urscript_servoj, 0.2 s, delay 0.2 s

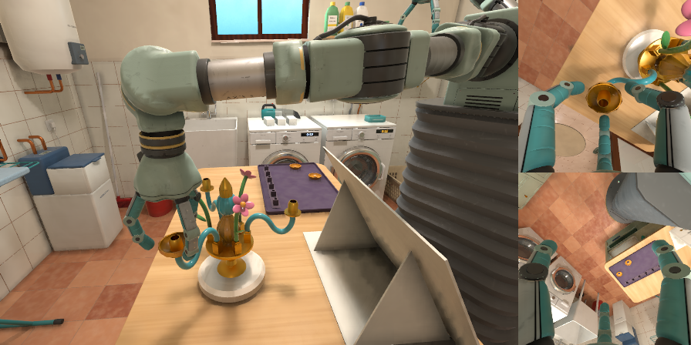R joints 130 30 -81 100 -104 141 115, 362 -125 570, 0 0 -100, 0 100 0, 142, tips 0 -82 147, 71 41 147, -71 41 147. L joints 106 104 -107 42 -122 101 -139, 103 846 198, 3 3 -100, 69 -73 0, 67, tips 0 42 147, 36 -21 147, -36 -21 147. Torso joints 506. Base. Camera -266 885 452, 82 -44 -38, -48 -88 -2
servoj([2.2655, 0.5306, -1.4178, 1.7426, -1.8099, 2.4639, 2.0065]) # right
rq_move(0) # right
set_thumb([0.000, -0.082, 0.147]) # right
set_index([0.071, 0.041, 0.147]) # right
set_middle([-0.071, 0.041, 0.147]) # right
servoj([1.8539, 1.8121, -1.8724, 0.7358, -2.1286, 1.7568, -2.4209]) # left
rq_move(134) # left
set_thumb([0.000, 0.042, 0.147]) # left
set_index([0.036, -0.021, 0.147]) # left
set_middle([-0.036, -0.021, 0.147]) # left
set_torso([0.506])
set_base([0.000, 0.000, 0.0000])

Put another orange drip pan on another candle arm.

servoj([1.6689, 1.8554, -1.5644, 0.9627, -2.2805, 1.9428, -2.3388]) # left
rq_move(130) # left
set_thumb([0.000, 0.043, 0.147]) # left
set_index([0.037, -0.022, 0.147]) # left
set_middle([-0.038, -0.022, 0.147]) # left
set_base([0.000, 0.000, -0.0003])
